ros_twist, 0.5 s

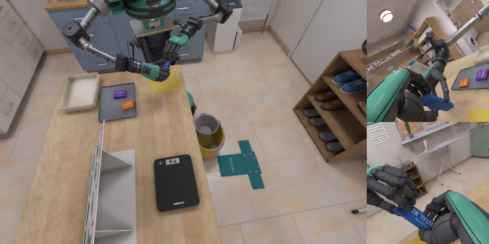R 474 -86 1031, -41 71 -57, 87 50 1, 25, tips 15 26 124, 21 66 125, 4 66 125, -12 66 122, -28 62 109. L 452 -50 1075, 27 -50 -82, -41 71 -57, 36, tips 15 -21 124, 21 -72 125, 4 -72 126, -12 -73 121, -28 -74 109. Base. Camera 1208 -271 1657, -52 20 -83, 38 92 -2

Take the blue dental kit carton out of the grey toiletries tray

right_twist: {linear: {x: 0.000, y: 0.000, z: 0.000}, angular: {x: 0.00, y: 0.00, z: 0.00}}
right_gripper: {position: 0.011}
right_thumb: {thumb_x: 0.000, thumb_y: 0.000, thumb_z: 0.000}
right_index: {index_x: 0.000, index_y: 0.000, index_z: 0.000}
right_middle: {middle_x: 0.000, middle_y: 0.000, middle_z: 0.000}
right_ring: {ring_x: 0.000, ring_y: 0.000, ring_z: 0.000}
right_little: {little_x: 0.000, little_y: 0.000, little_z: 0.000}
left_twist: {linear: {x: 0.001, y: 0.001, z: 0.000}, angular: {x: 0.00, y: 0.00, z: 0.00}}
left_gripper: {position: 0.012}
left_thumb: {thumb_x: 0.000, thumb_y: -0.024, thumb_z: 0.000}
left_index: {index_x: 0.000, index_y: 0.026, index_z: 0.002}
left_middle: {middle_x: 0.000, middle_y: 0.025, middle_z: 0.001}
left_ring: {ring_x: 0.000, ring_y: 0.025, ring_z: 0.000}
left_little: {little_x: 0.000, little_y: 0.027, little_z: 0.000}
cmd_vel: {linear: {x: 0.000, y: 0.000}, angular: {z: 0.000}}
